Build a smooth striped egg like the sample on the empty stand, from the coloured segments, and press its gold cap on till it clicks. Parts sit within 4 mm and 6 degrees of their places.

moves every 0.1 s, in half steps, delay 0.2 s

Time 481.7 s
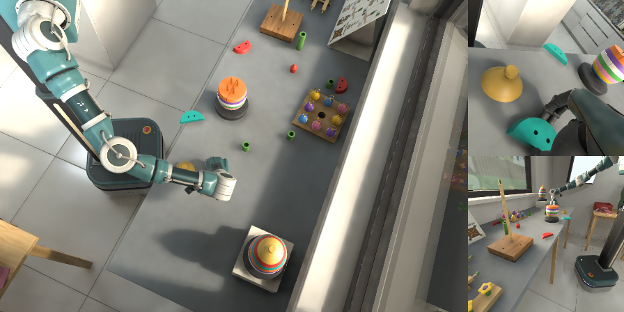C568 R494809357500600502478498597041t515518624i524574625m507574625r490541559l478541553e430728343

R490498535500472500500t501506500r500501500
R491498533498472501500e519498513
R489498534498470501500
R488498532500472500500
R485500531500472500500
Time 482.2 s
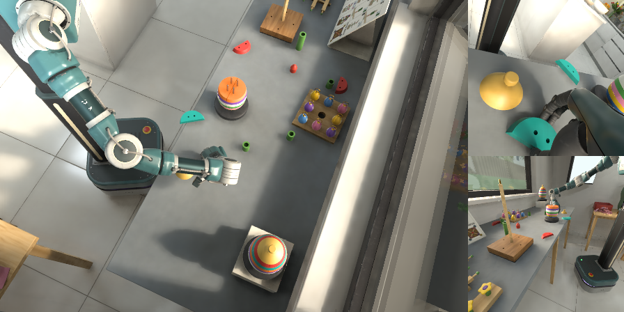C568 R491809365499600501452499588041t515518625i524574625m506574625r490542559l478541553e433729346

R486500528500472500500
R486498528500472500500
R485498529500472500500
R483498525500470500500
R482498524500472500500
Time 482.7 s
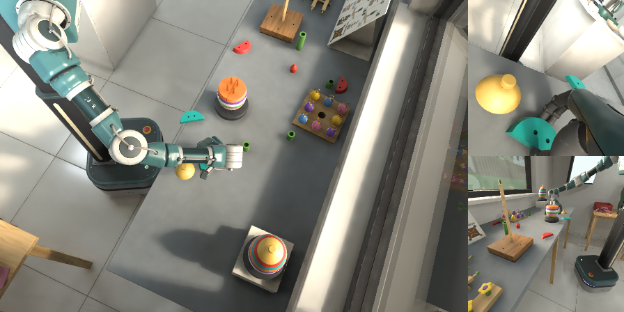C568 R488809373499600501431499572041t516518625i524574625m506574625r490542559l478541553e435729349

R481500522500472500500
R480500523500472500500
R479498521500472500500
R476498520500472500500
R475498518500472500500
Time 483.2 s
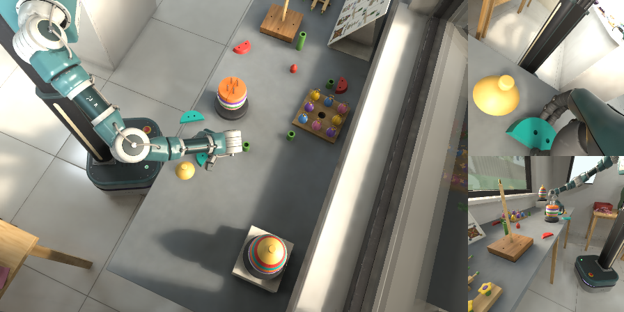C568 R484809379499600501414499550041t516518625i524574625m506574625r490542559l478541553e436730350

R475498518500470500500
R474500516498470501500e504496500
R472500515498472501500
R471500513500472500500
R466500513500472500500
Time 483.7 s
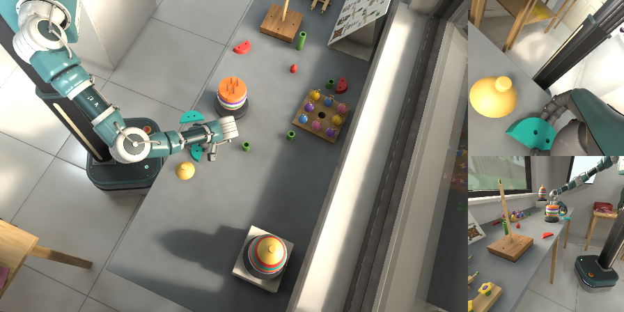C568 R477809383499600500403499525041t516518625i524574625m506574625r490542559l478541553e436730350

R464498512500472500500
R463500510500472500500
R463500510500472500500
R463498510500472500500
R460500509500472500500
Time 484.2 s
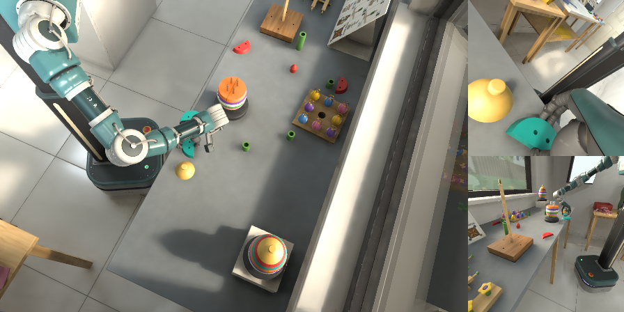C568 R468809387499600500400499495041t516518625i524574625m506574625r490542559l478541553e434730348

R463500506500476500500
R469500503500480500500
R476500505500484500500
R483500506500490500500
R491500504
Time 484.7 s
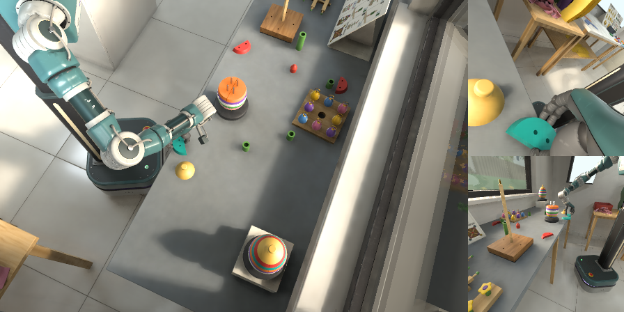C568 R460809388499600500403499475041t516518625i524574625m506574625r490542559l478541553e432730346

hold
R498498501
hold
Rt500504499m500499500
Rt500501500i500499500
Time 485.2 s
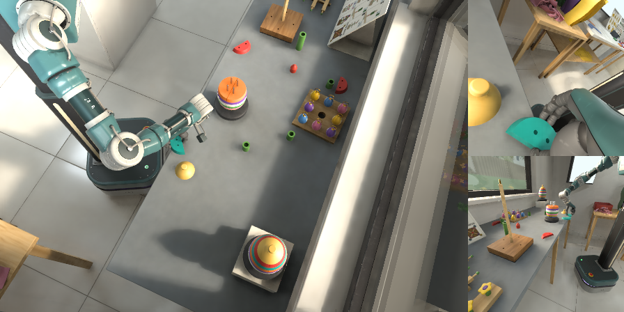C568 R458809388499600500404499472041t516518625i524574625m506574625r490542559l478541553e431730346

Rt500499500i500501500m500501500
Rt500499500i500502500m500501500
Rt500498500i500502500m500502500
Rt500497500i500503500m500503500
Rt500495500i500506500m500506500r500500501l500500501
